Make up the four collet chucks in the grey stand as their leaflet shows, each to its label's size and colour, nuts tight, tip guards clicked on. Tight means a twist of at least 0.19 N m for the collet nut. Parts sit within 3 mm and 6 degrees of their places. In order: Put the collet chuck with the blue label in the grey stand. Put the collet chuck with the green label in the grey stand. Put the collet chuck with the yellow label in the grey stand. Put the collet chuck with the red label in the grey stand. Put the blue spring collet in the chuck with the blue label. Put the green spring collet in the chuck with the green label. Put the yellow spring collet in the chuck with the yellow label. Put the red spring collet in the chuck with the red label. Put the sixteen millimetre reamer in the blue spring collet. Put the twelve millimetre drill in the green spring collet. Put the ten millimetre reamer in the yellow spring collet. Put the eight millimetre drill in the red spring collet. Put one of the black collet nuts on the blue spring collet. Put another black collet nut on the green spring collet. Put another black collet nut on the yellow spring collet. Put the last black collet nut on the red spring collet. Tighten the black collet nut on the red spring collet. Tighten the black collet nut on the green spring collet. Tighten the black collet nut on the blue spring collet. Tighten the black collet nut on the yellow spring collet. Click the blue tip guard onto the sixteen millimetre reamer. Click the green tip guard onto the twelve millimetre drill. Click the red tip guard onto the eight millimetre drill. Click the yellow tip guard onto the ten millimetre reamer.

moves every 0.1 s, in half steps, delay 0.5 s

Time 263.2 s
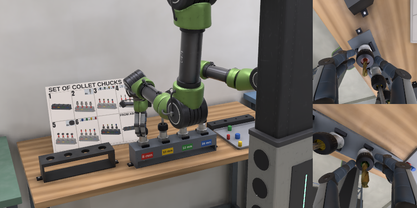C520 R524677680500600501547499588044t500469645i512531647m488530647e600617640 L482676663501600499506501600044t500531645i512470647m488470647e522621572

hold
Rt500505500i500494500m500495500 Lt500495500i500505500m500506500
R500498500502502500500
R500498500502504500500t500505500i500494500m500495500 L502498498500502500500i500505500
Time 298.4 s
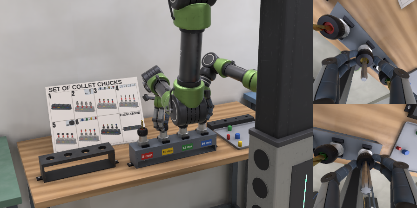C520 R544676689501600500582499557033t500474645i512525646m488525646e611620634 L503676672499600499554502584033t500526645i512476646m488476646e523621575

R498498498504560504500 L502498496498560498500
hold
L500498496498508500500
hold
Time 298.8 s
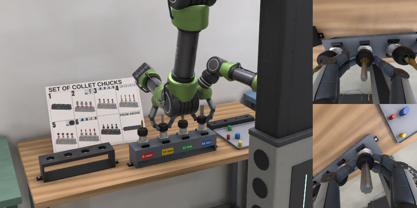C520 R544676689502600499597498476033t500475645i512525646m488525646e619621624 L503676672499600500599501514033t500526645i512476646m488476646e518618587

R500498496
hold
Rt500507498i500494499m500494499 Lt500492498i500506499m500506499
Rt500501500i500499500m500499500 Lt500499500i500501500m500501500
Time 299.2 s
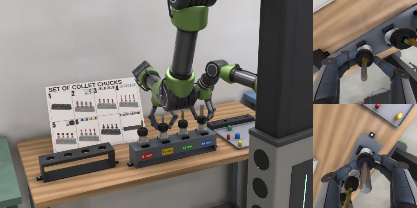C520 R544676689500600500583500444033t500475645i512525646m488525647e622621621 L503676672500600500598500479033t500526645i512476646m488476646e516616594

R500498496500484498500t500499500i500501500m500501500 L500498498500484500500t500501500i500499500m500499500
R500498496500446498500t500498500i500502500m500503500 L500498498500446500500t500502500i500498500m500498500
R500500496500410498500t500497500i500504500m500504500 L500500498500410500500t500503500i500497500m500497500
R502500496500384500500t500497500 L500500498502384500500t500503500i500497500m500497500
R500498498500374502500 L502498498502376500500
R500498498500372502500 L502498498502372500500i500498500m500498500
R500496500500372502500t500499500i500501500m500501500 L502498500502372500500i500498500m500498500
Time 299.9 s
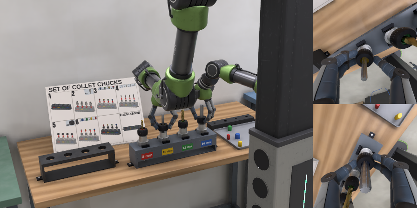C520 R544676689500600500583500445035t500473645i512526647m488526647e622621621 L503676672500600499598500480035t500527645i512475647m488475647e515616595

R500498500498372502500t500499500 L502498500502372500500
R500498500498370500500 L502498500502372500500
R500498498498370500500t500499500 L500498498502372502500
R502498498498386500500 L500498500502388502500
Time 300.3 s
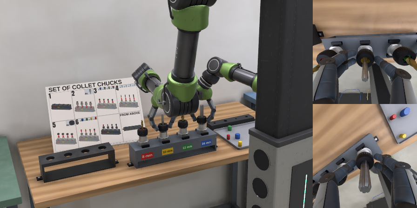C520 R544676689501600500600499497042t500470645i512529647m488530647e619621624 L503676672500600499594501535042t500531645i512472647m488471647e518619586

R502496498498424500500 L502498500504424502500
hold
hold
R500498498500496498500 L502498498
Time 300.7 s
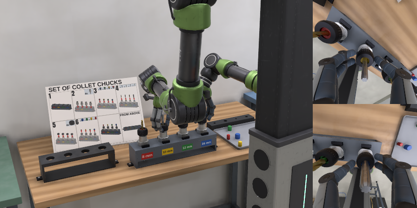C520 R544676689500600500578500563044t500469645i512530647m488530647e612620633 L503676672500600498548501588044t500531645i512470647m488470647e522621576

hold
R500500498
Rt500502500i500497500m500497500 Lt500498500i500503500m500503500
Rt500505500i500495500m500495500 Lt500496500i500505500m500505500
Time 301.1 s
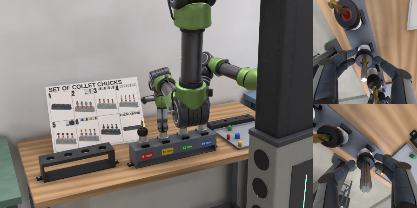C520 R544676689499600500537501593044t500469645i512530647m488530647e607619639 L503676673500600500500500600044t500531645i512470647m488470647e525621571

R502500500500502500500i500495500m500495500 L502500498500502500500t500496500i500505500m500505500
Rt500505500i500495500m500494500 Lt500496500i500505500m500505500
R502500498500504500500t500501501i500499500m500499500 L502500498500504500500t500496500i500502500m500501500
Rt500504499i500497499m500496499 Lt500497499i500503499m500503499
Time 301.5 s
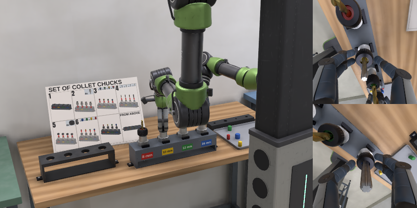C520 R544676689500600500536500593044t500469645i512530647m488530647e606619640 L503676673500600500498500600044t500531645i512470647m488470647e525621571

R500500498500506500500t500509497i500493498m500493498 L500500498500506500500t500492498i500507498m500507498
R500500498500538500500t500513496i500490497m500489497 L500500498500536500500t500491498i500508498m500508498
R500498498502578500500t500512496i500490497 L502500498500578500500t500492498i500507498
R502498498502616500500t500512496i500490497m500489497 L502498498500616500500t500491498i500507498
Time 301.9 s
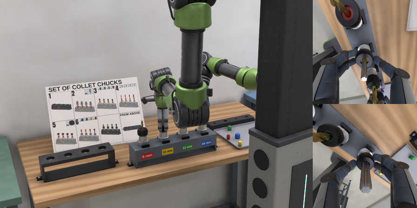C520 R544676689500600500536500593036t500473645i512526647m488527647e606619640 L503676673500600500499500600037t500528645i512474647m488473647e525621571

R502498498500640502500 L502498498500640498500t500490497i500508498m500508498
R502498498500652502500 L502498498500652498500t500488497i500508498m500509498
R502498498500658502500 L502498498500658498500t500487496i500509497
R502498498502656502500 L502498498500656498500i500509498
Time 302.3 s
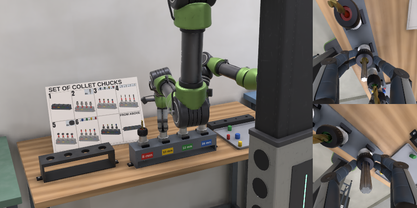C520 R544676689501600499541500591034t500474645i512525646m488526647e607619639 L503676673500600500504500600035t500527645i512475647m488474646e525621571

R500498498502648502500 L502498498500648496500
R500496498504630504500 L502498496500632496500m500509498
R498496498504590504500 L502498496498592496500
L500498496498550498500
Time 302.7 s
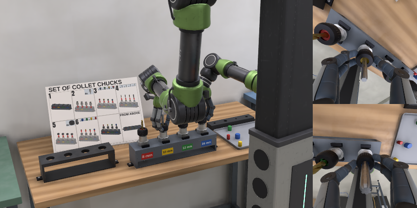C520 R544676689501600499590499543033t500474645i512524646m488525646e614621630 L503676672499600499567501574034t500527645i512476646m488475646e521620579

Lt500490497i500508498m500508498
Lt500492498i500507498m500507498
hold
Rt500512497i500491498m500491498 Li500506498
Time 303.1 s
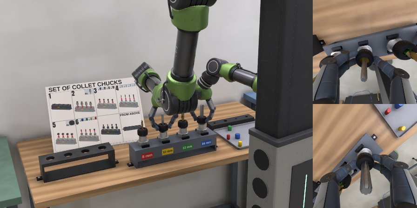C520 R544676689501600498592498462033t500474645i512524646m488525646e621621622 L503676672500600501600500500034t500526645i512476646m488475647e516617591

Rt500506499i500496499m500496499 Lt500496499i500503499m500503499
R500498498500498500500t500499500i500501500m500501500 L500498498500498500500t500500499i500500501m500500501
R502498498500474500500t500498500i500501500m500501500 L500498498500474500500t500502500i500499500m500498500
R502498498500436498500t500497500i500502500m500502500 L500498498500434500500t500503500i500497500m500497500
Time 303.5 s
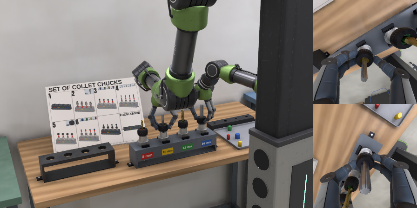C520 R544676689500600500582500443033t500474645i512524646m488525646e622621621 L503676672500600500598500478034t500526645i512475646m488475647e515616595

R502498496500400500500t500497500i500503500m500503500 L500500498500400500500t500503500m500497499
R500500498500380500500i500502500 L502500498500380500500i500497500
R500498498500374502500i500502500m500503500 L502498500502374500500t500501500i500497500m500498500
R500498500500372502500i500502500 L502498500502372500500
R500498500500372502500t500499500 L502498500502372500500t500500501
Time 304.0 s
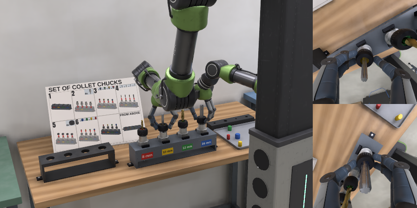C520 R544676689500600500586500449037t500472645i512526646m488526647e622621621 L503676672500600499599500485038t500528645i512474647m488473647e515616595

R500498500498370502500 L500498498502372502500t500501501
R500498498498370500500i500501500 L500498498502372502500
R500498498498372500500 L500498498502374502500
R500498498498398500500 L502498500504398500500
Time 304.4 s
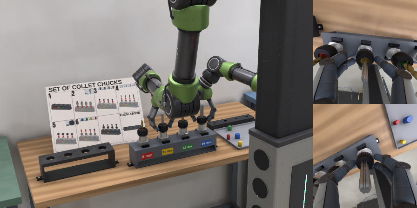C520 R544676689501600500599499511042t500470645i512529646m488530647e618621625 L503676672500600499588501548043t500531645i512471647m488470646e518619585

R502498498498436500500 L502498502504436500500
R502498498 L502496502
hold
hold
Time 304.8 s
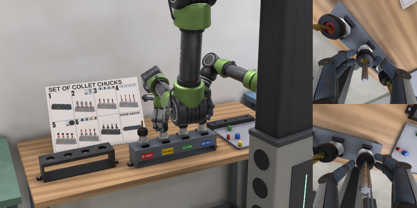C520 R544676689500600500567500574044t500469645i512530646m488530647e611620634 L502676672500600498534502594044t500532646i512470647m488470647e523621575

hold
Rt500504500i500495500m500495500 L502500496t500495500i500505500m500505500
L502500496500502502500
R500498500500502500500t500504500m500495500 L502500496500504500500t500495500i500505500m500505500
